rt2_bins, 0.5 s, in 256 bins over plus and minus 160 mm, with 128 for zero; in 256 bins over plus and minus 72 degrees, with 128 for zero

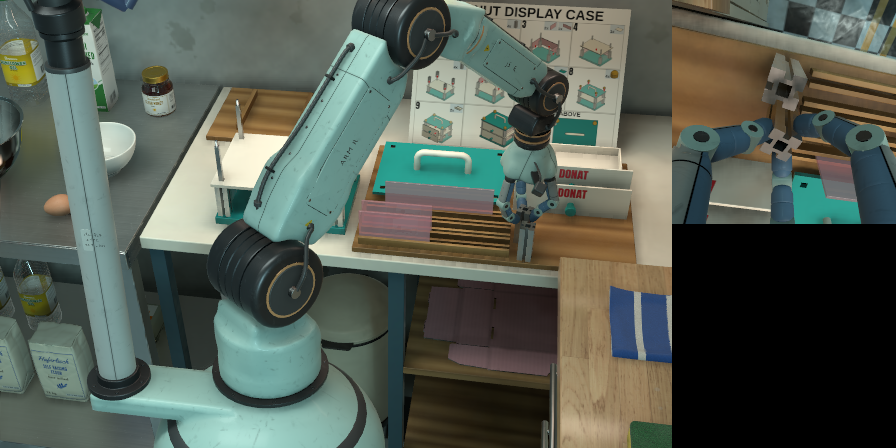R 401 -353 77, 0 0 -100, 33 94 0, 20, tips 0 -16 144, 17 8 145, -17 8 145. Base. Camera -945 -283 1088, 77 15 -61, 17 -99 -3

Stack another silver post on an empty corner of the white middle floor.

0 128 130 186 128 128 128 246 128 129 128 126 128 127 129 127 127 128 128 128
